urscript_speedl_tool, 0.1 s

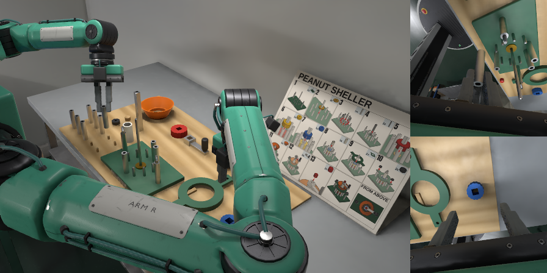R 72 574 677, 0 100 0, 62 0 -78, 70. L -284 530 964, 1 90 -44, 100 1 5, 15. Camera 723, 1 54 84, 100 -1 0

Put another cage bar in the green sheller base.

speedl(in_tool([0.002, 0.003, 0.002, 0.00, 0.00, 0.00]), a=5) # right
rq_move(93) # right
speedl(in_tool([-0.109, 0.109, 0.052, -0.02, 0.02, 0.02]), a=5) # left
rq_move(229) # left
